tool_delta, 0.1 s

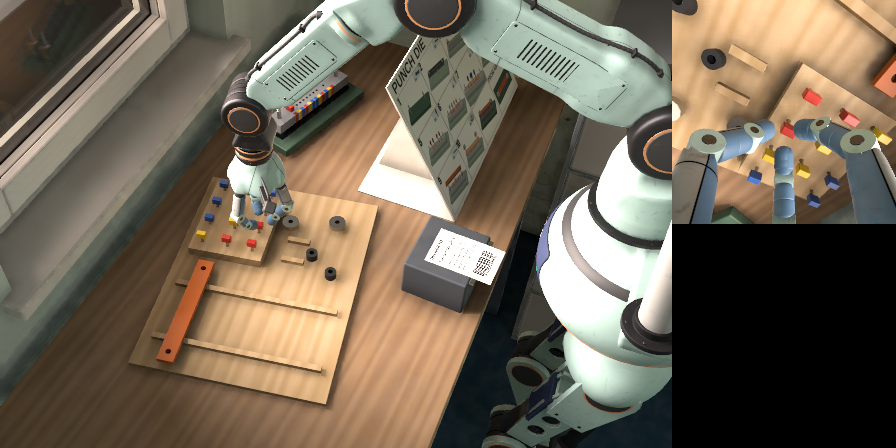R -116 1078 955, 1 100 0, -97 1 22, 20, tips 0 -18 146, 16 9 146, -16 9 147. Base. Camera 1149, 1 75 66, 100 -1 0

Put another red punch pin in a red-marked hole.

R500500510500500500501t500500500i500500500m500500500
